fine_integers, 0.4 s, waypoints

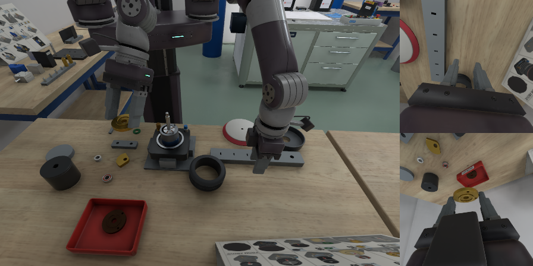R 478 -137 230, 38 -35 -85, 68 73 0, 57. L 600 181 96, 0 0 -100, 93 -35 0, 36. Base. Camera 851 -71 499, -69 23 -68, 30 95 2
47834,-13688,22970,9548,24377,-2686,5734,60016,18106,9607,-25843,-17836,-15,3612,0,0,0

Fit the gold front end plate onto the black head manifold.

40939,-2328,21187,9635,24342,-2679,4738,60014,18146,9604,-25848,-17840,-25,3612,26,2,1
